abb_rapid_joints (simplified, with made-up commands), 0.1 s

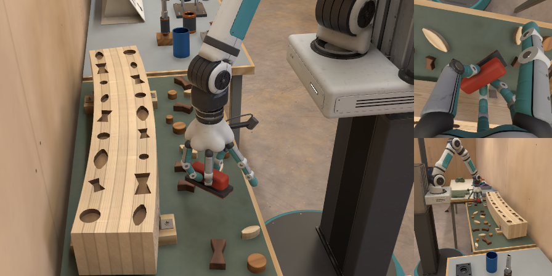R joints -33 28 120 0 32 -11, 436 249 121, 0 0 -100, 72 70 0, 29, tips 0 -23 146, 98 -32 141, 12 19 146, -13 19 145, -97 -32 142. Torso joints 695. Base. Camera 580 1144 826, -13 -82 -56, -99 15 0
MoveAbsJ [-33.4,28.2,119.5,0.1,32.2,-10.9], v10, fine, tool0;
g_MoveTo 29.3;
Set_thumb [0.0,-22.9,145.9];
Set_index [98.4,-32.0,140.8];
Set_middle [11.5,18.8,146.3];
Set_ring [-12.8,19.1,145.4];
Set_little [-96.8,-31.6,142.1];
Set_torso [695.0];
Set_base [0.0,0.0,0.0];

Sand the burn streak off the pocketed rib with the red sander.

MoveAbsJ [-31.7,26.9,113.1,0.1,40.0,-2.0], v400, fine, tool0;
g_MoveTo 14.4;
Set_thumb [0.0,1.6,131.2];
Set_index [96.4,-31.0,141.8];
Set_middle [1.2,-1.9,134.1];
Set_ring [-3.8,2.1,134.4];
Set_little [-99.3,-32.0,140.1];
